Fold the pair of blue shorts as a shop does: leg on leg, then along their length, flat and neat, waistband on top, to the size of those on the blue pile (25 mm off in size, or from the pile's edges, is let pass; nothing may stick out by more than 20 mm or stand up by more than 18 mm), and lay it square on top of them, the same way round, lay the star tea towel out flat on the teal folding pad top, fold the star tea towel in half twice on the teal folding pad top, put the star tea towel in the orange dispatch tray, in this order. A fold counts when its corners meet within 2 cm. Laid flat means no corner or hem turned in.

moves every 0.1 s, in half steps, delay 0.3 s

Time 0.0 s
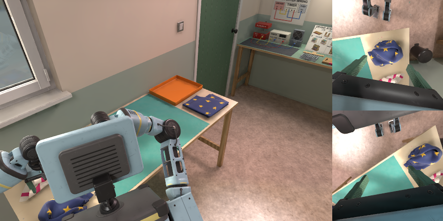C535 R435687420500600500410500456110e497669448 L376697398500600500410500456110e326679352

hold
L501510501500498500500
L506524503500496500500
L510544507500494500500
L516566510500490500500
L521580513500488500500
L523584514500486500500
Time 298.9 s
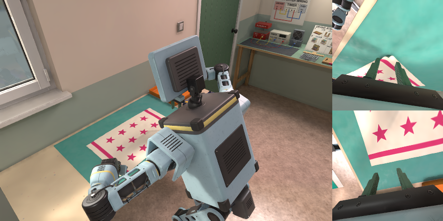C535 R513736584500600500427500569050e588670598 L430761466505588547400502508042e436686366

L502502521466488500500
L502506518466488500496
L502516513466488500500
L501522510469490500496
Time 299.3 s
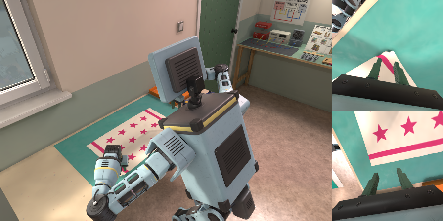C535 R513736584500600500427500569050e588671598 L429759471501597526400502498034e432709378

L500528506479492502500
L499530501490496501496
L500526500
L500518500499500499496
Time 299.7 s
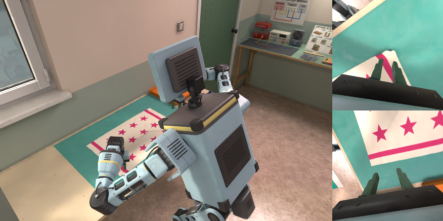C535 R513736584500600500427500569050e589671598 L430763474500600503401501489026e428721395

hold
L500502500500500500496
hold
L500500500500500500497
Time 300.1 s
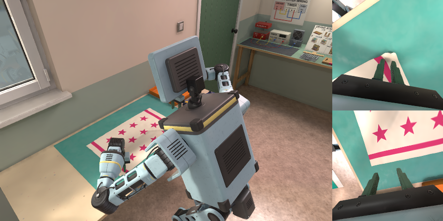C535 R513736584500600500427500569050e589671598 L429768474500600500401500488018e428724398

hold
L500500500500500500497
hold
L500500500500500500497
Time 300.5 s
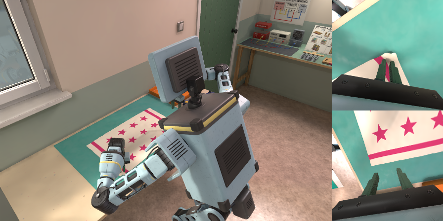C535 R513736584500600500427500569050e589671598 L429768474500600500401500488011e428724398

L500500497
L500500494
L501500490
L503500489
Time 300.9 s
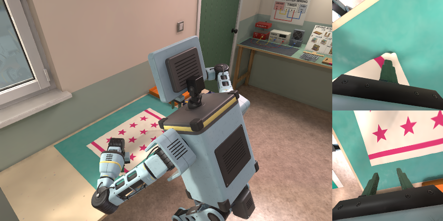C535 R513736584500600500427500569050e589671598 L429768474500600500401500488000e428724398

L501500490
L501500490
L501500490
L501500490
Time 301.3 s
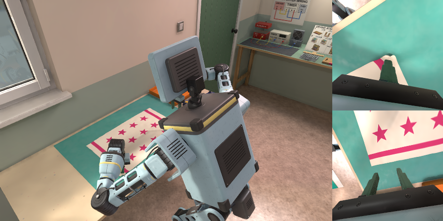C535 R513736584500600500427500569050e589671598 L430768472500600500401500488000e429723396

L501500490
L501502490
L503502489
L503500489
